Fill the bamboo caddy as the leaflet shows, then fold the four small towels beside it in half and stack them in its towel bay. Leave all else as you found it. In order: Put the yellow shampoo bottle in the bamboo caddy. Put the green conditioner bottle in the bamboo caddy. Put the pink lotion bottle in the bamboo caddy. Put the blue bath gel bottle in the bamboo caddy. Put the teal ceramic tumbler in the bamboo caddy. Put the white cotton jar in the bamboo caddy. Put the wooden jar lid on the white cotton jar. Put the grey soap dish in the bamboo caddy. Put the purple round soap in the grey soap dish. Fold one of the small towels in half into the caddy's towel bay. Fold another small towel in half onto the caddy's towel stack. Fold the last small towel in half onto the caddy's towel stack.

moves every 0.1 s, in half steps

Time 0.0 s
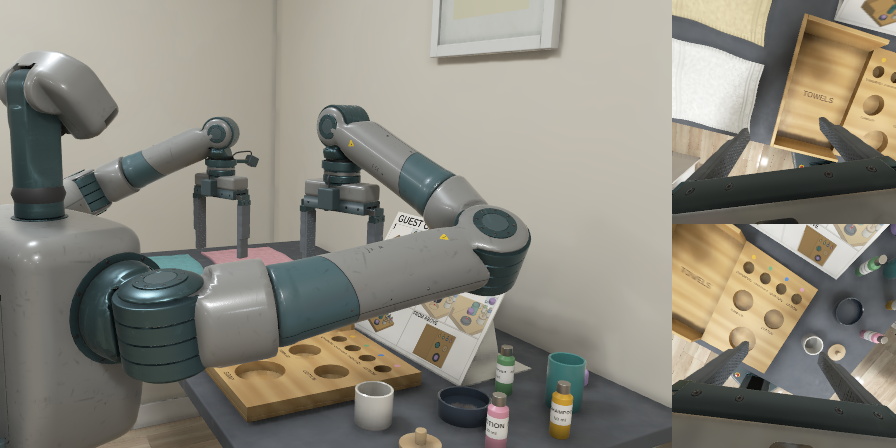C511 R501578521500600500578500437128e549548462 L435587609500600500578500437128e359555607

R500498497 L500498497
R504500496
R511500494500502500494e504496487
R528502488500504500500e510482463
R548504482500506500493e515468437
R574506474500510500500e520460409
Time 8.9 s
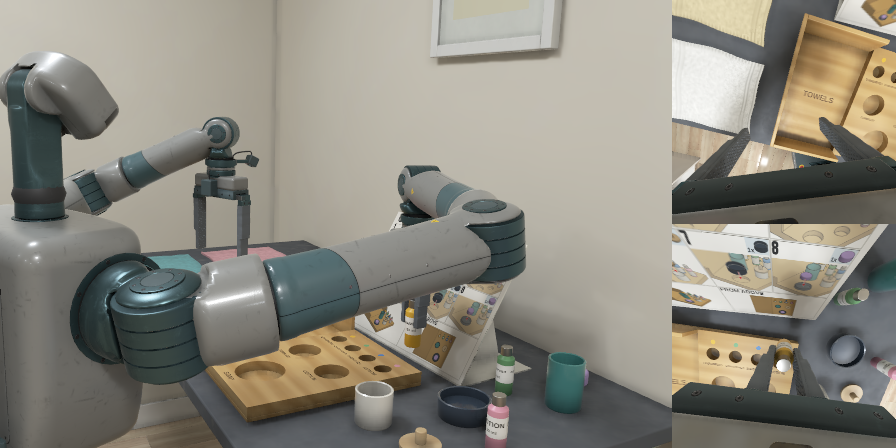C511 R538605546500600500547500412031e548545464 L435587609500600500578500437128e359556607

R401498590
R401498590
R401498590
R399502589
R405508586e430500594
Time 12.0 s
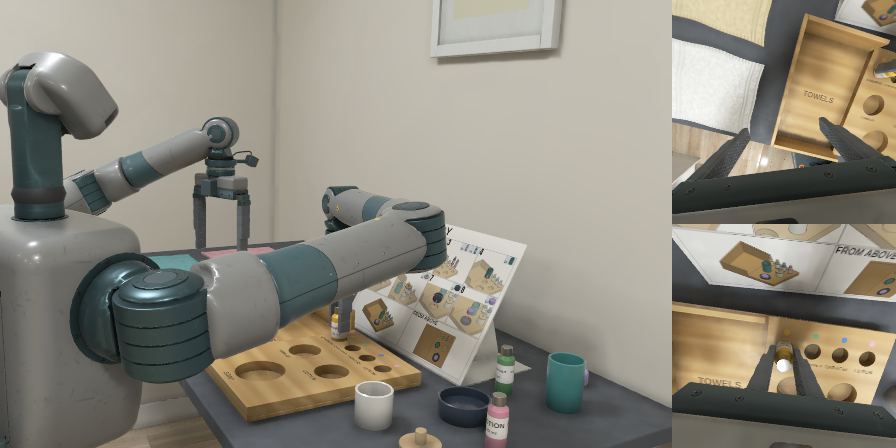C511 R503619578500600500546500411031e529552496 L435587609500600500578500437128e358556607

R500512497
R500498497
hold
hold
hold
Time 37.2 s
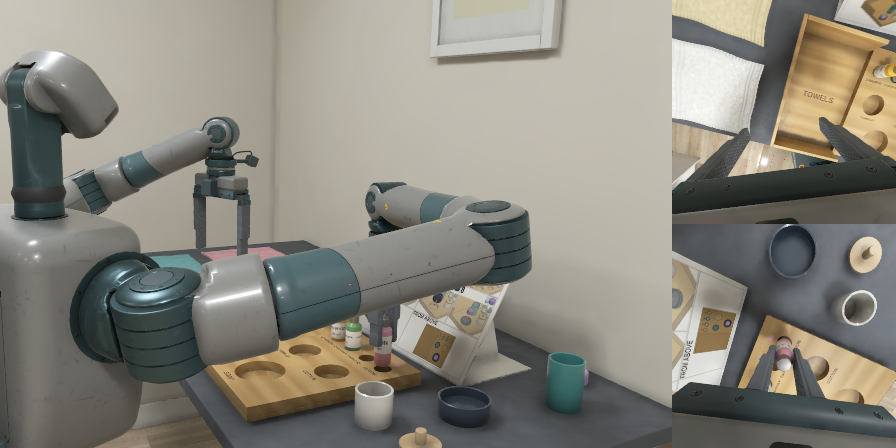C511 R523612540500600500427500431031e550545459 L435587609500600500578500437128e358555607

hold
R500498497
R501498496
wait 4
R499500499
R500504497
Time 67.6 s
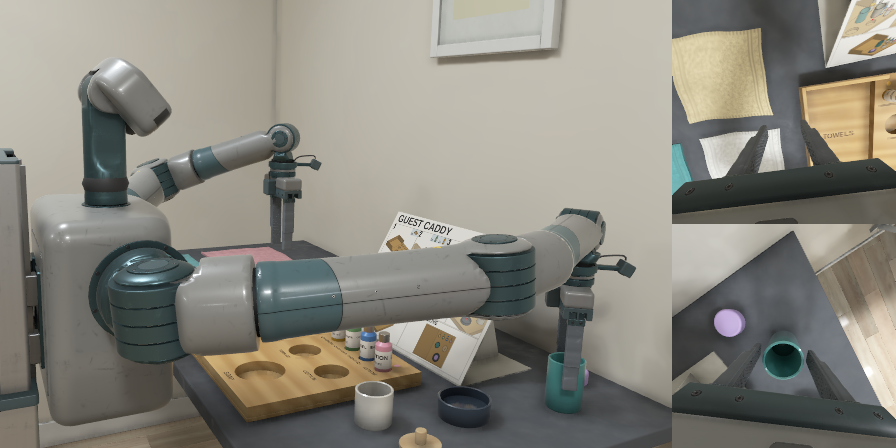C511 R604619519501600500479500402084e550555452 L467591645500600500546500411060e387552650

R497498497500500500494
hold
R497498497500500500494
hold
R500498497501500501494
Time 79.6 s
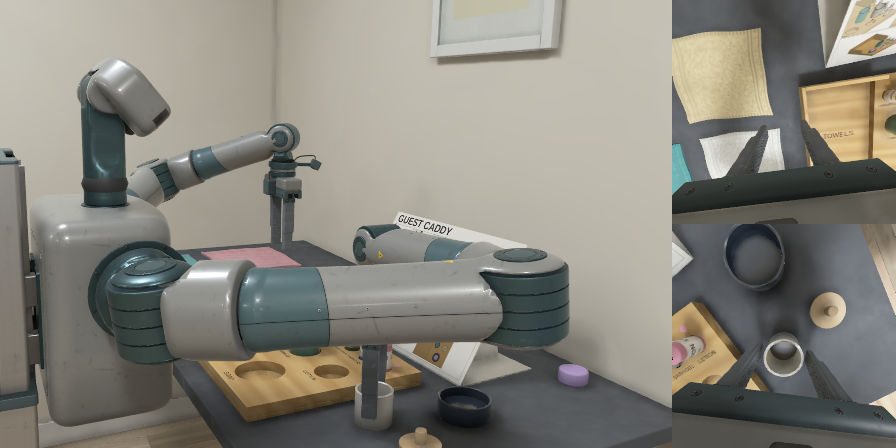C511 R517625500500600500478500402079e550553422 L467591645500600500546500411060e387552650

R500498497500500500494
hold
R500498497500500500494
hold
R499498499500500500494
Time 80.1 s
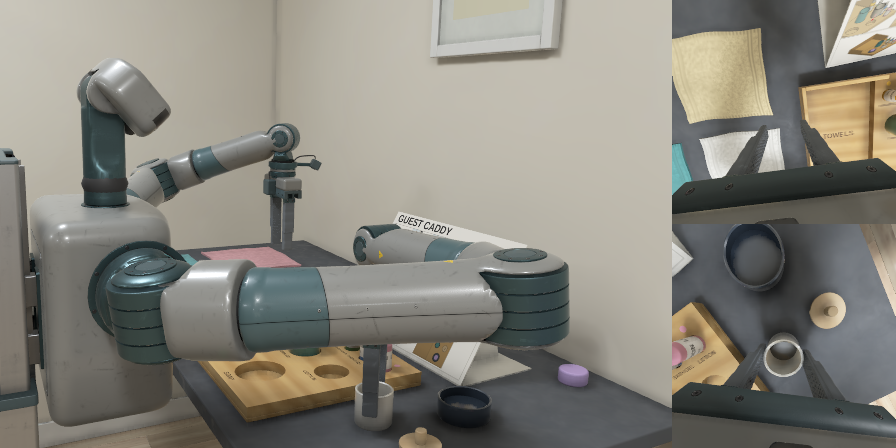C511 R517625500500600499478499402067e550553422 L467591645500600500546500411060e387552650

hold
R499498499501500501494
hold
hold
hold
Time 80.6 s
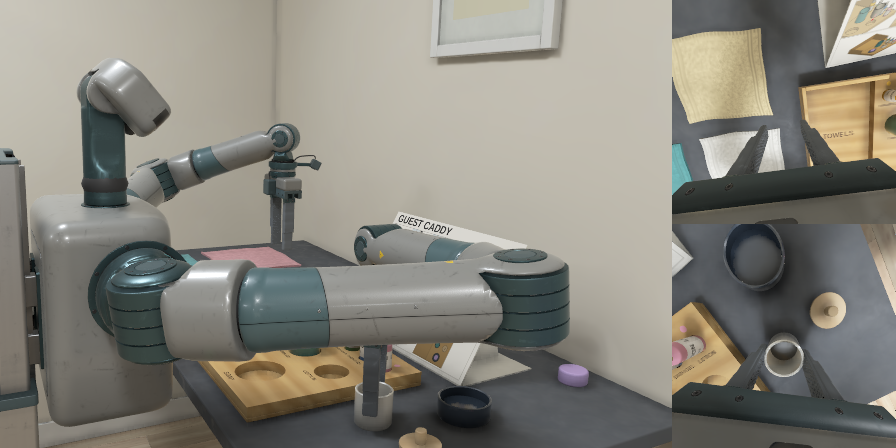C511 R517625500499600500478500402063e550553422 L467591645500600500546500411060e387552650

hold
R499492499
R499482499501498499500
R499462499
R497444503
R489428517
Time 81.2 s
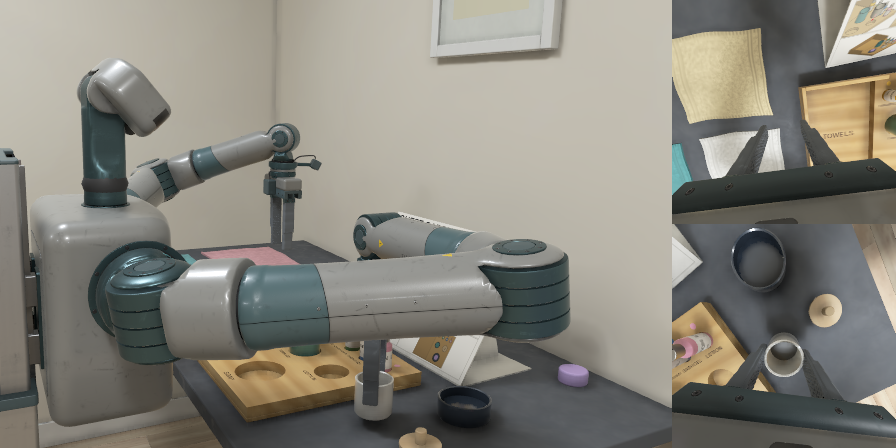C511 R517619500500600500479500402063e549551422 L467591645500600500546500411060e387552650

R478424535
R466442562e499456579
R455466582e499464606
R449486595e496474620
R446494600
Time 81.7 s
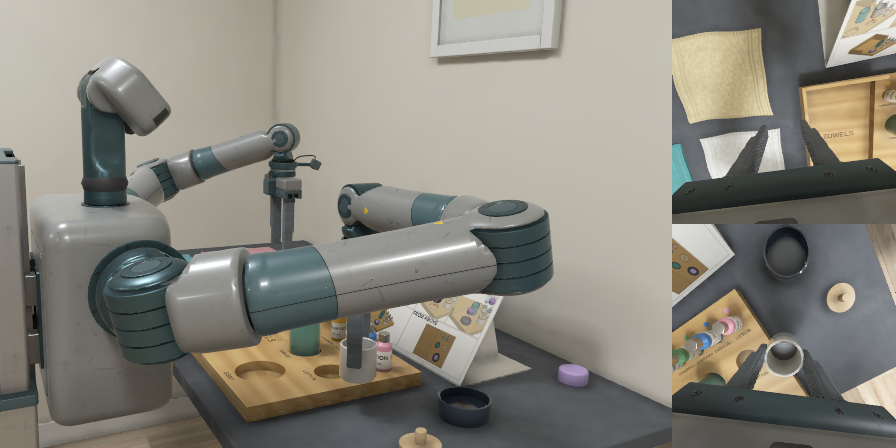C511 R509610515500600499479499402063e549542438 L467591645500600500546500411060e387552650

R446498600
R447500596
R454514580
R463524562
R477530539
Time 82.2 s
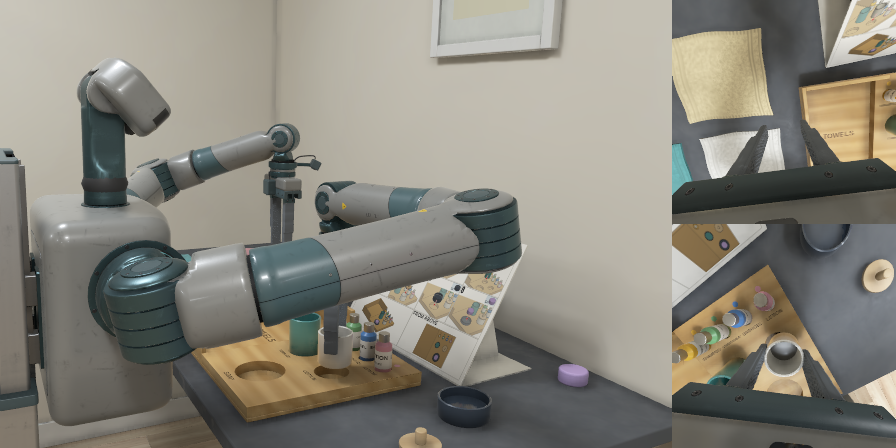C511 R501612532500600500479500402063e546542460 L467591645500600500546500411060e387552650

R485524522
R493514510
hold
R499500499
hold
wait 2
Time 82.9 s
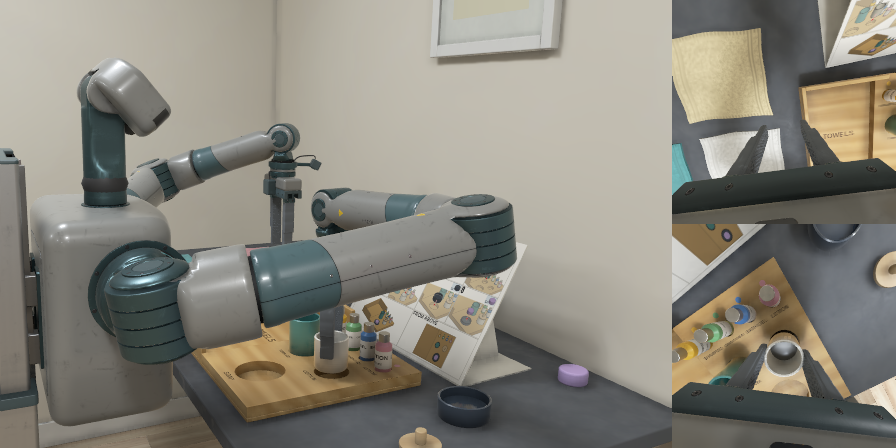C511 R499615535500600500479500402063e546544464 L467591645500600500546500411060e387552650

hold
R501500496
R501504496
R501508496
R501512496
R500512497
R500512497
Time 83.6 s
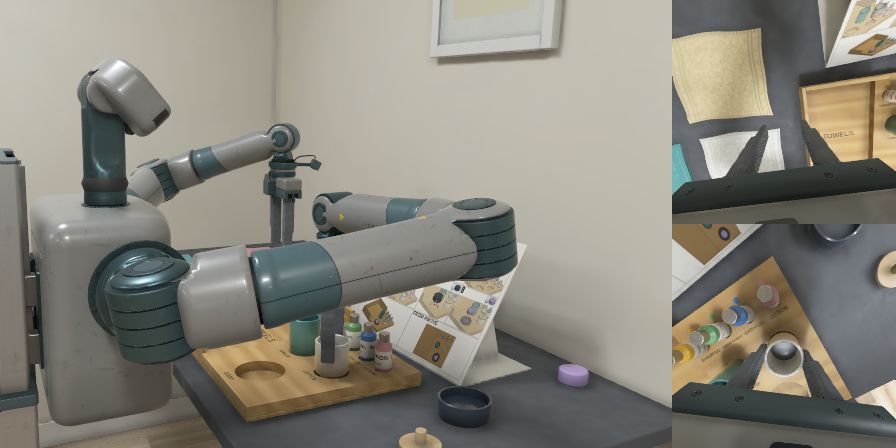C511 R499617534500600500479500402063e546545464 L467591645500600500546500411060e387552650

R500512497
R500514497
R500514497
R500514497
R499512499
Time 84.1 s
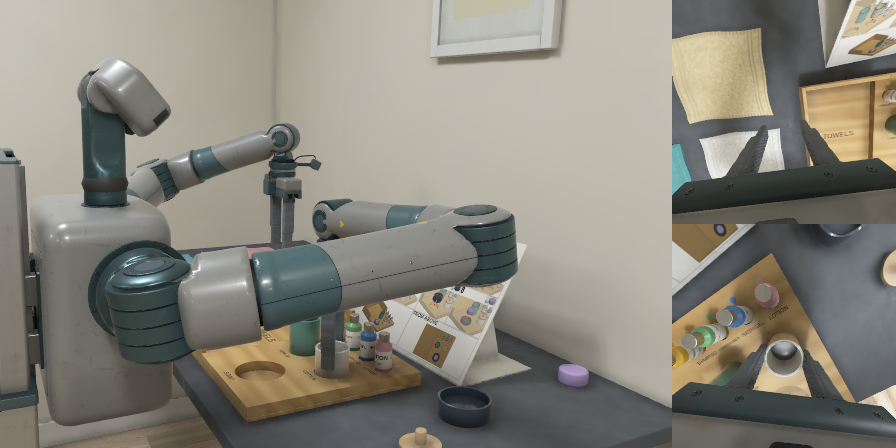C511 R499620534500600500479500402063e547548464 L467591645500600500546500411060e387552650

R499512499
R499512499
R500512497
R498510496
R500498497
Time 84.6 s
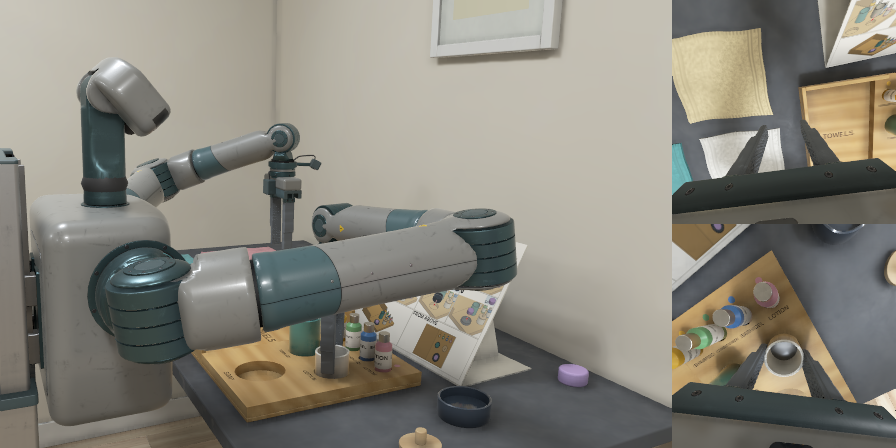C511 R499622535500600500479500402063e547549464 L467591645500600500546500411060e387552650

hold
hold
hold
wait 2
R497498497500500500521
hold
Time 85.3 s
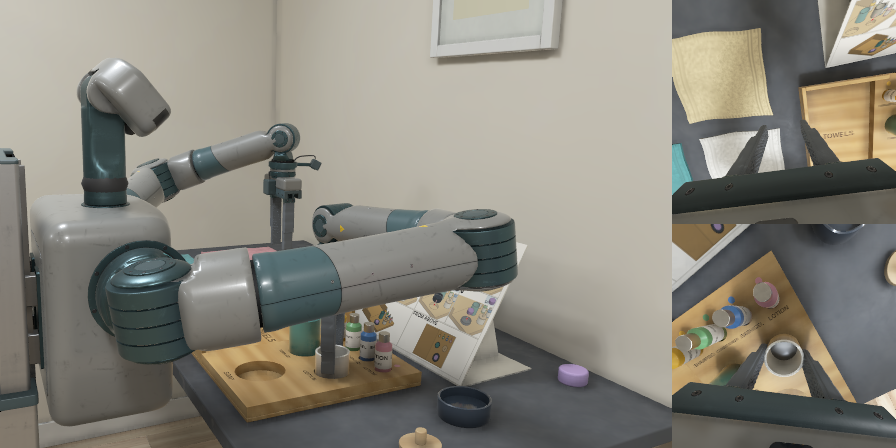C511 R500622535500600500479500402063e547549464 L467591645500600500546500411060e387552650

hold
R500498497
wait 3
R499490499
R499480499
R499458499
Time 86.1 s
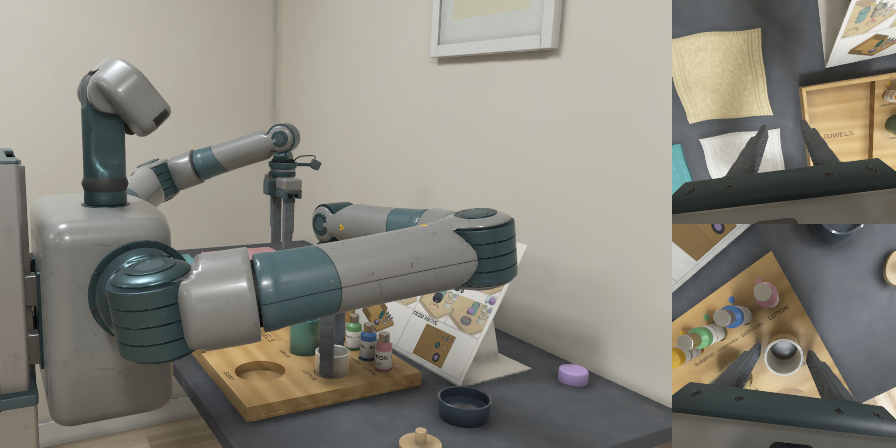C511 R499621535500600500479500402084e547548464 L467591645500600500546500411060e387552650

R501442493501500499496
R513432474
R528434450500500500494
R545454421500500500494
R557476402e517494384
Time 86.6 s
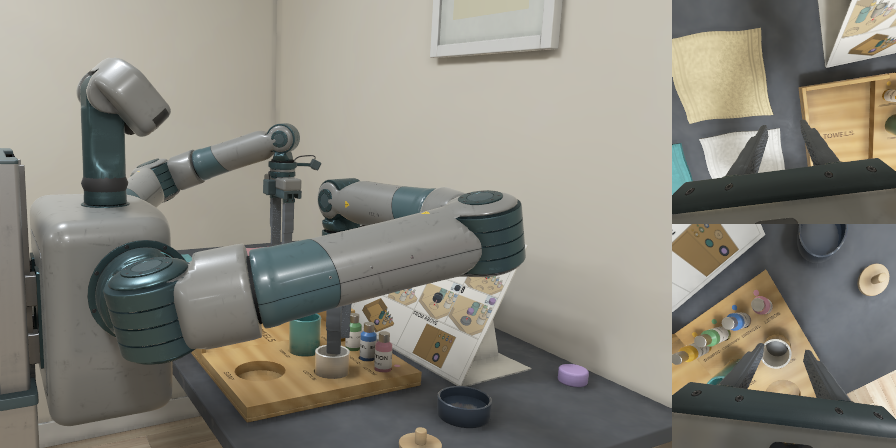C511 R503609528500600501479501402074e547542456 L467591645500600500546500411060e387552650

R562494391500500500494
R566502389
R566504389499500499494
R566504389
R565504388497500500494e489520366
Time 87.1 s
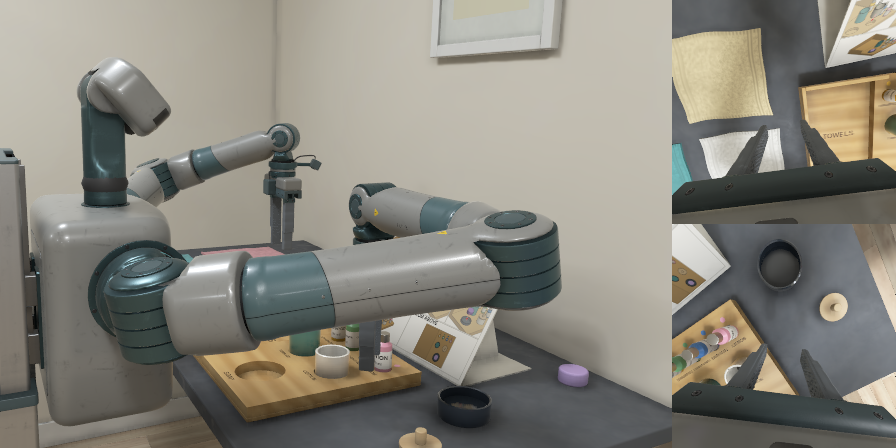C511 R517609506501600501479501402062e549545428 L467591645500600500546500411060e387552650

R565506388e482522365
R564516389499500501494e475526369
R561528395
R553538409499500499495
R542542430499500499494
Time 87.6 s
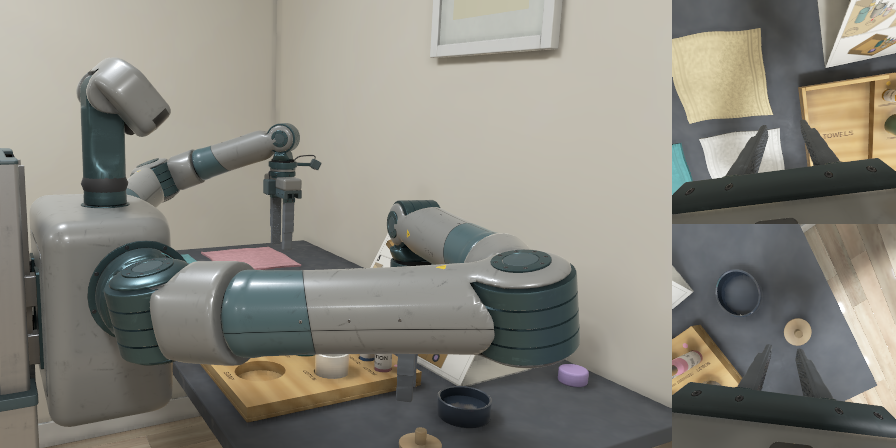C511 R529613485500600501479501402045e544551401 L467591645500600500546500411060e387552650

R530536451
R519526468
hold
R503504491
hold
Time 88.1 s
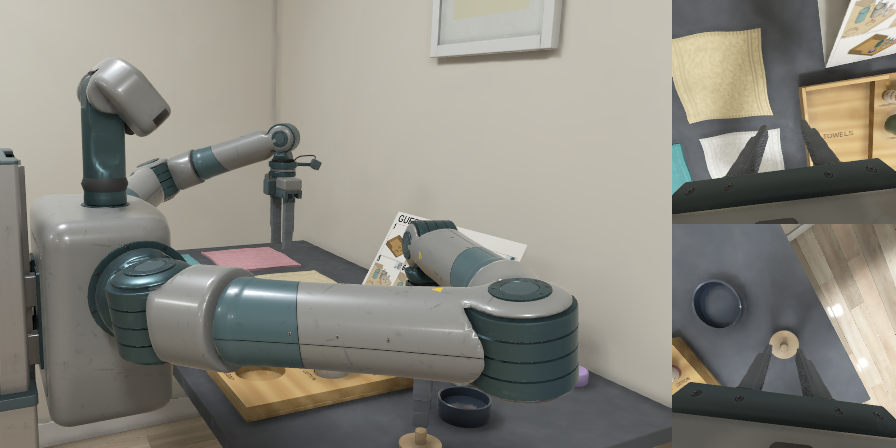C511 R534618478500600500479500402044e542555393 L467591645500600500546500411060e387552650

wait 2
R499504499
R499510499500500500496
R499520499
R499530499500500500495
R497536497
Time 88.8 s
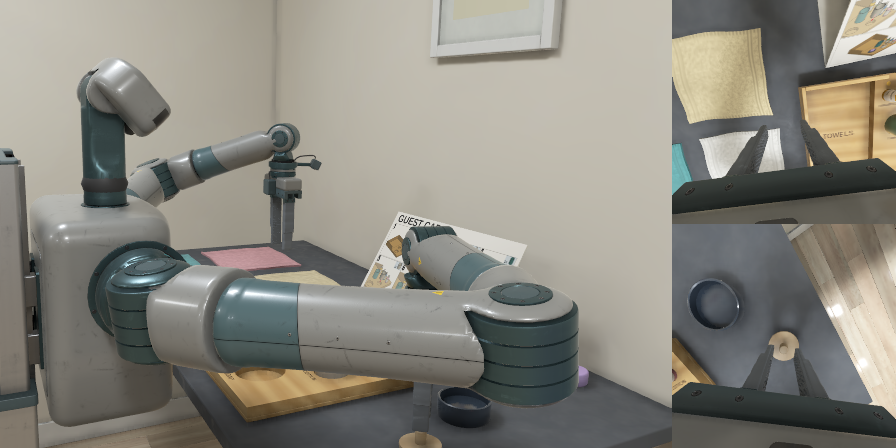C511 R534621478500600500479500402037e542556394 L467591645500600500546500411060e387552650

R497538497
R497532497
R499522499
R500512497
R500504497501500499503
